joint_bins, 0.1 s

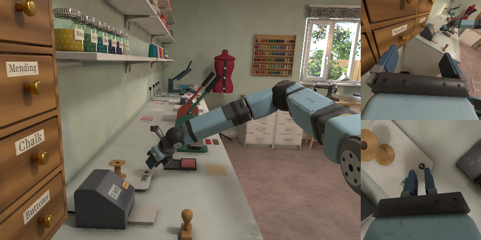R joints -10 101 -15 91 -119 35 62, 538 -804 68, 54 -40 -74, -60 -80 0, 19. L joints 84 53 -88 124 35 -5 -122, 537 77 244, 39 -92 -7, -91 -40 14, 94. Torso joints 255. Camera 412 179 465, 2 -98 -22, -100 -3 3

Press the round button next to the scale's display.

127 128 128 128 128 127 129 0 128 128 128 128 128 128 128 255 128
